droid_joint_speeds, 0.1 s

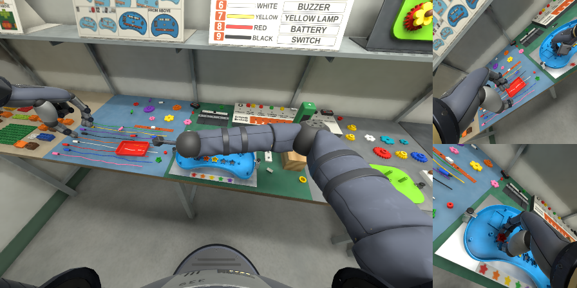R joints 78 6 -93 101 39 -95 102, 497 76 49, 4 2 -100, 99 -13 4, 18, tips 15 30 124, 24 63 126, 6 62 125, -10 41 61, -22 40 55. L joints 80 91 -51 124 93 -79 22, 418 359 269, 0 0 -100, -97 24 0, 25, tips 16 -26 125, 24 -67 125, 7 -67 126, -10 -40 66, -21 -39 60. Torso joints 605. Base. Head 0 49. Camera 128 0 534, 66 0 -75, 0 -100 0

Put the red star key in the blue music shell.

[-0.04, 0.01, -0.03, 0.01, -0.04, 0.02, 0.02, 0.97, 0.000, 0.000, 0.000, 0.000, 0.000, 0.000, 0.000, 0.000, 0.000, 0.000, 0.000, 0.000, 0.000, 0.000, 0.000, 0.00, -0.01, 0.00, 0.00, -0.01, -0.01, 0.01, 0.73, 0.000, 0.000, 0.000, 0.000, 0.000, 0.000, 0.000, 0.000, 0.000, 0.000, 0.000, 0.000, 0.000, 0.000, 0.000, 0.000, 0.000, 0.000, 0.00, 0.00, 0.00]
